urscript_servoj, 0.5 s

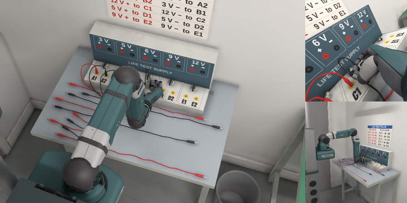R joints 2 72 105 -77 82, 683 14 76, 79 57 -22, 58 -81 1, 0, tips 18 36 106, 19 54 107, 6 43 72. Torso joints 706. Base. Camera -316 -374 1517, 52 20 -83, 36 -93 0
servoj([0.0342, 1.2557, 1.8322, -1.3450, 1.4311])
rq_move(255)
set_thumb([0.018, 0.036, 0.106])
set_index([0.019, 0.054, 0.107])
set_middle([0.006, 0.043, 0.072])
set_torso([0.706])
set_base([0.000, 0.000, 0.0000])

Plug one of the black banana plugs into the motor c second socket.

servoj([0.0346, 1.2973, 1.7970, -1.3468, 1.4310])
set_thumb([0.020, 0.053, 0.096])
set_index([0.022, 0.038, 0.096])
set_middle([0.006, 0.043, 0.067])
set_base([0.000, 0.000, 0.0001])
